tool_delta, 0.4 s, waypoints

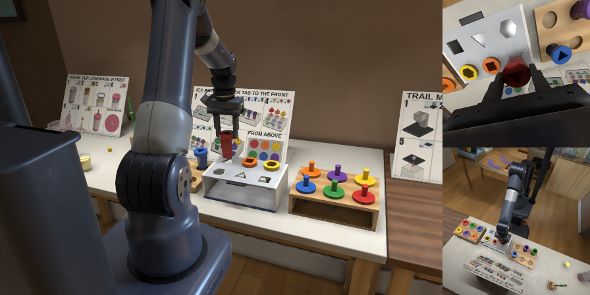R -6 405 945, 0 100 0, -91 0 41, 51. Base. Camera 596, -3 43 90, 100 6 0

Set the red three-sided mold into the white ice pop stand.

R499500532500500500488 B500500500
